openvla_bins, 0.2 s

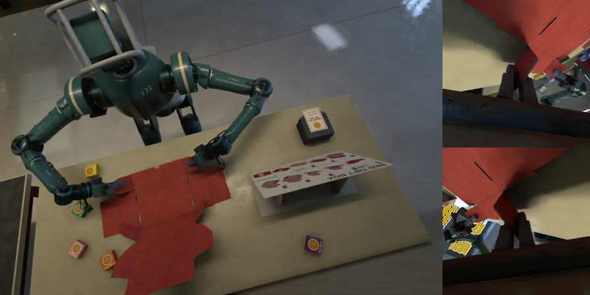R -447 161 961, 74 -10 67, -67 -4 74, 9. L -138 67 965, -68 36 64, -49 42 -76, 10. Base. Camera 962, -10 -36 -93

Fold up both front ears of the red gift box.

126 136 129 174 137 168 0 134 133 130 162 93 90 0 128 128 128
